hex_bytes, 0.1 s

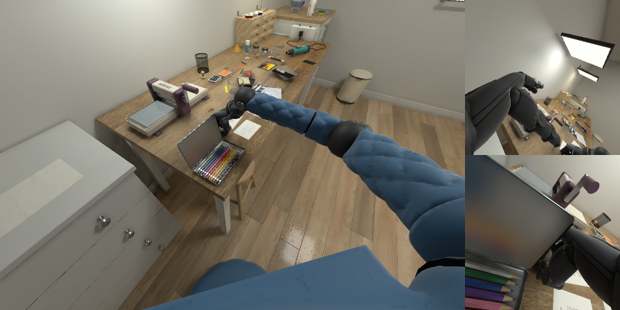R -49 459 497, -2 100 -3, -70 1 71, 0, tips 17 36 107, 24 52 109, 6 44 68, -13 41 61. L -397 110 226, 75 24 62, 56 25 -79, 96, tips 17 13 122, 29 -106 124, 6 -107 125, -18 -107 121. Camera 465, 0 78 63, 100 0 0

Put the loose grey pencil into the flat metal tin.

7BF8157B9800800800FE7800800800800800800800800800800800800800800800800800800000800800800800800800800800800800800800
